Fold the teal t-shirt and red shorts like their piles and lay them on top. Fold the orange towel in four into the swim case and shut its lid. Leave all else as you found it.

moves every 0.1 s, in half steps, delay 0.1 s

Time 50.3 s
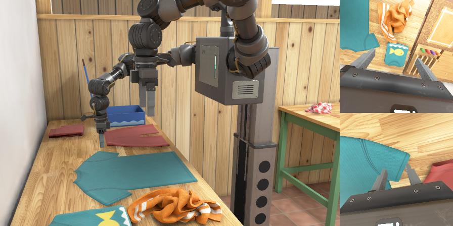C514 R412634627500600500474500597051e444536670 L480554481500600500527500404110e540464475

hold
L502498496
L505496489501502502500
L510494482502502506500
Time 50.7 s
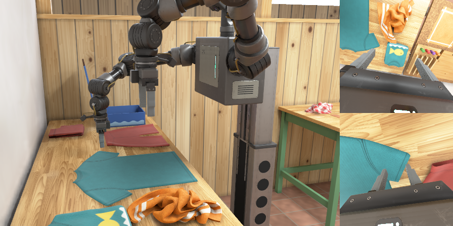C514 R412634627500600500474500597051e444536670 L481554480500600500527500404110e541464474

R500500500 L516492473503504508500
L520492468504504509500e544500483
L524492463504506509500
L527492461503508512500
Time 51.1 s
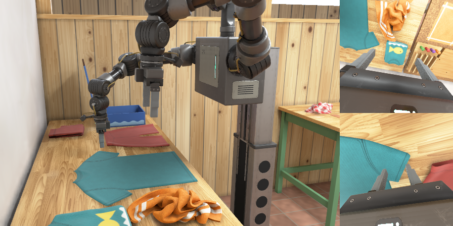C514 R412634627500600500474500597051e444536670 L484553473493600503524504403110e550465470

L530494459505510516500
L535500458507510517500e577522468
L537506459508512519500e578528470
L537512461508516519500e582538468
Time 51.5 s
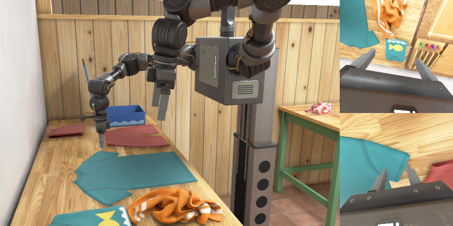C514 R412634627500600500474500597051e444536670 L491552465482598508515511402110e566469464

L534518468508518523500e585554466
L531528477509520525500e583564467
L524536489509524528500e577578468
L516544502508526531500e571590470
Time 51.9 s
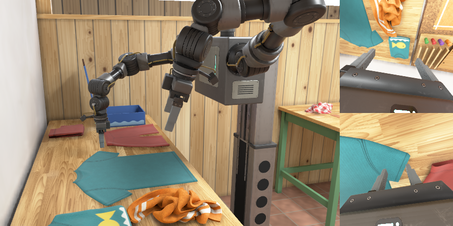C514 R412634627500600500474500597051e444536670 L498558460466592519497519402110e583483457

L504550517509530532500
L490554533509534535500
R499500503 L476558551508536538500
L468566569507538536500e506630484
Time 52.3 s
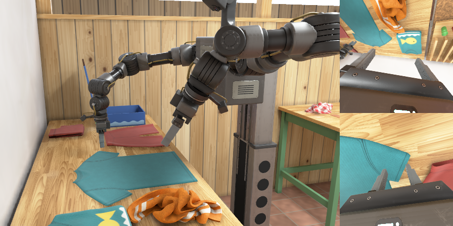C514 R412634627500600500474500597051e444536670 L496569466451580534469521407110e593506451

L463574586506542532500e487632484
R500502500 L460578607504544528500e466624491
L457576624501548528500e446614497
L451564644499552532500e427604502
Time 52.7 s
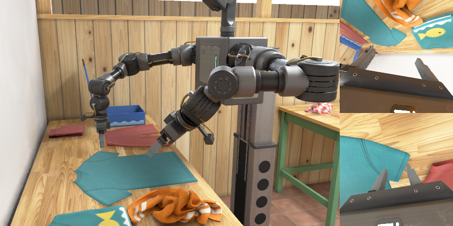C514 R412634627500600500474500597051e444536670 L488585487449567554437513423110e586532449

R500500500 L450550660498556533500e410592509
L454538674494562535500e393582515
L461524681491566537500e377562521
L473516681488568539500e369542526
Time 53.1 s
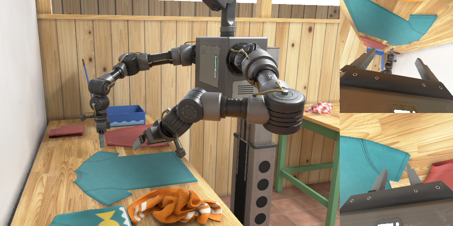C514 R412634627500600500474500597051e444536670 L478594522461558572410491458110e564550452

L485508677484570541500e362522533
L501504669483572543500e360506542
L516504652480572542500e362486548
L529508634476572544500e365466553
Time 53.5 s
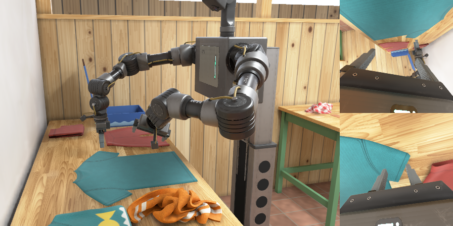C514 R412634627500600500474500597051e444536670 L477595554480558579407464503110e543552458

L535512611474572544500e371450558
L538518587471572540500e378440566
L542524564469570540500e391428567
L540528539468566538500e407420566
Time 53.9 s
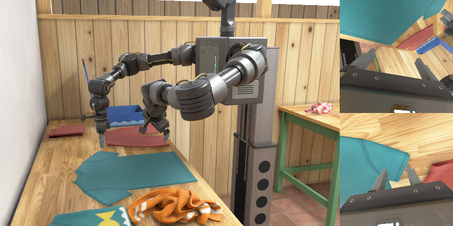C514 R412634627500600500474500597051e444536670 L485599577503572569443444560110e510539474

L534530516468564535500e417412571
L531532496468562531500e429412573
L522532479467558529500e442410572
L513528465467552526500e453414571
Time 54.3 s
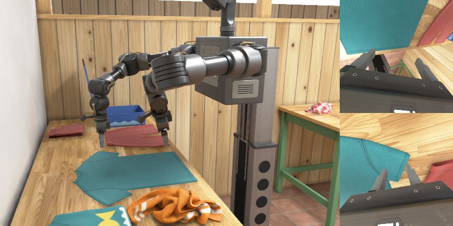C514 R412634627500600500474500597051e444536670 L491606577510588547490454588110e495521488

L506522455468548524500e465420566
L500514450468546521500e472426566
L497512445469540518500e479432562
L491506446471534514500e484438556
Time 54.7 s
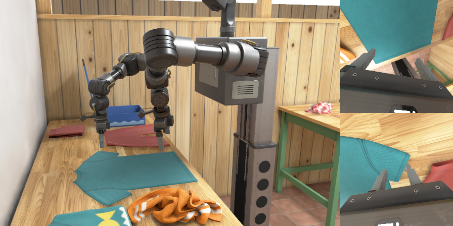C514 R412634627500600500474500597051e444536670 L492610567507597523526476594110e489506501

L489502447474530512500e490444550
L490500452478526510500e494454545
L489498457479520509500e495460537
L490496466484516508500e498470530
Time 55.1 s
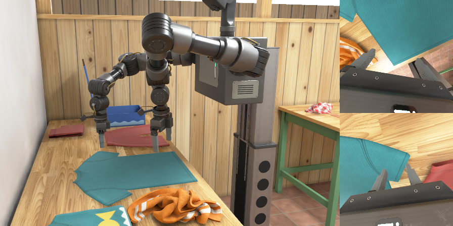C514 R412634627500600500474500597051e444536670 L489610557502600505545494589110e487496510

L494496476489510505500e500478522
L496496486494506502500
L498498494
hold
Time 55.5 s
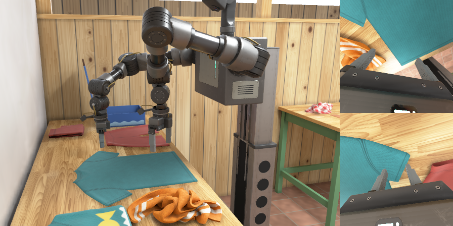C514 R412634627500600500474500597051e444536670 L488609554500600500550500587110e488493513

hold
hold
L502506513501502502500e494516499
R500502500 L502512525502504503494e489534498
R500504500 L503516534503504505500e487546502
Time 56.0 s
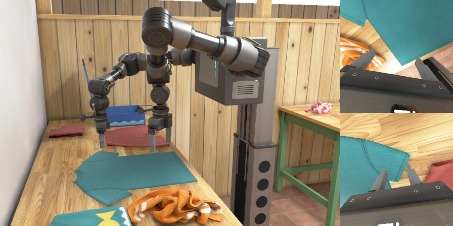C514 R412634627500600500474500597051e444536670 L488610555499600501550500586110e486496513

R500506500 L502516539503504505490e486548507
R500506500 L504518546505506504500
R500504500 L504520550505506504496
R502506499 L506524553503506505500
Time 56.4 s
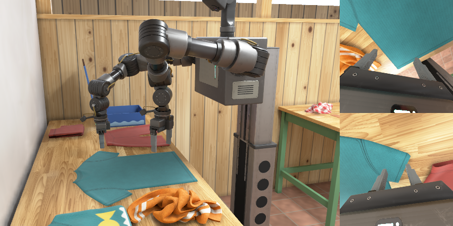C514 R412635627500600500474500597051e444537670 L489614564497600504553499585096e483505516

R500506500 L506524556503504505495
R500506500 L505524559506504506500
R500506500 L505526562506506506495
R500508500 L507528565504506507500
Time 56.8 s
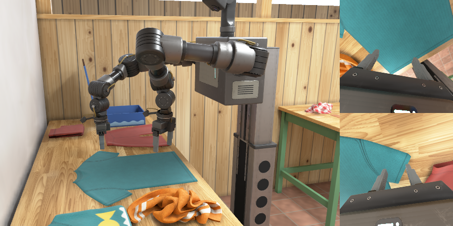C514 R412637627500600500474500597051e444538669 L490619576493600507556498583086e480511527

R501508502 L506528568503506505494
R501508502 L506526570503506505500e492548553
R501508502 L506526568506506506495e495558544
R500508500 L508528567506506506500e499568534
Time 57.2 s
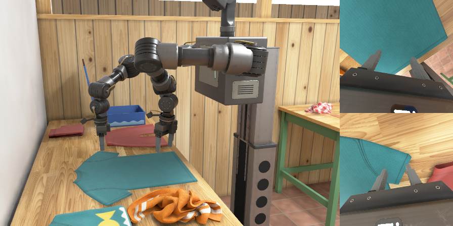C514 R412638627500600500474500597051e444538669 L491624590490599510560498580075e478521538

R502508499 L508528567504504507494e500568540
R499502498 L506522568504504507500e506566542
R501508502 L509524568504506507495e509564542
R501508502 L510522566503506505500e512564540
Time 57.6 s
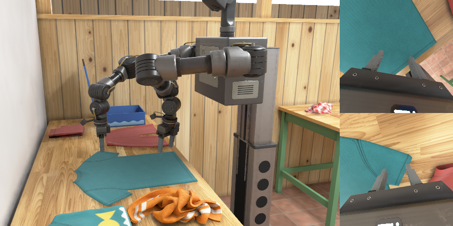C514 R412640627500600500474500597051e444540669 L492630602487598513563498578069e479532544

R500508500 L511520564503506505496e512552544
R499506498 L510516563504504507500e514544546
R500506500 L508514559504504507496e516548539
R502506499 L507516555504504507500e517544537
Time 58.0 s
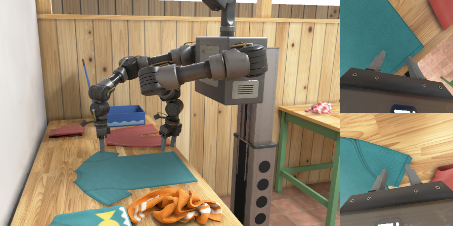C514 R412641627500600500474500597051e444541668 L494634616484597516566498575060e481543554

R502506499 L505518552504506507496e516534535
R502506499 L504522546503506505500e516534528
R500506500 L501526535503504505500e519546514
R499504498 L501528523503504505500e518544505
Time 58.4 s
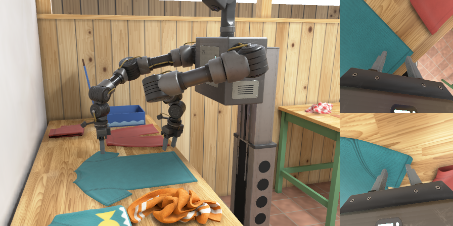C514 R412643627500600500474500597051e445542668 L496638628480596520569499573052e486554561

L502528513503504505500e516542495
R502502499 L502518506e510528493
L501506502501500502503
hold
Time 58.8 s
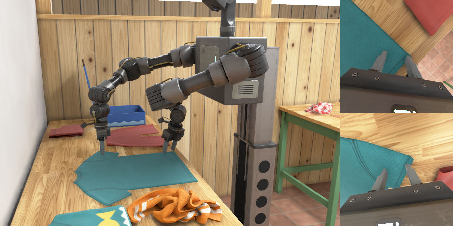C514 R412644627500600500474500597051e445542667 L496643630478595522570500571052e488559561

hold
L500500500500500500495
hold
hold
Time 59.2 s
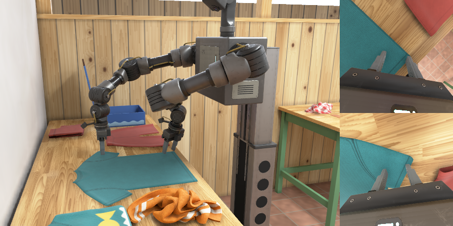C514 R412644627500600500474500597051e445542667 L496643630478595522570500571055e488560561

R500504500 L500504500
R500508500 L500508500e506518491
R500512500 L500510500e510526489
R500510500 L502510499e510524489
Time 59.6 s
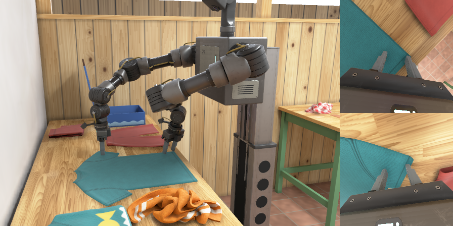C514 R412645627500600500474500597051e445543667 L496644630478595522570500571050e489563560

R500508500 L499508498e506516494
R500506500 L500506500
R500506500 L500506500
R500506500
